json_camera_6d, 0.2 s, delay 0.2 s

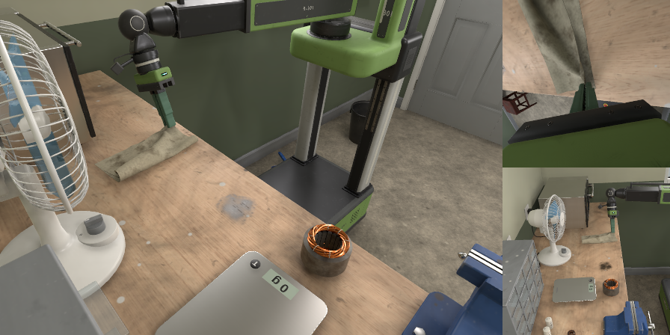R -228 -125 919, 24 89 39, -73 -10 67, 2. Camera 498, 3 -79 -61
{"arm": {"position": [-0.228, -0.125, 0.919], "rotation": [-0.635, 0.453, -0.626, -0.733, -0.097, 0.673], "gripper": 0.002}}

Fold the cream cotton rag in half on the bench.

{"arm": {"position": [-0.229, -0.118, 0.926], "rotation": [-0.634, 0.452, -0.627, -0.758, -0.205, 0.619], "gripper": 0.001}}
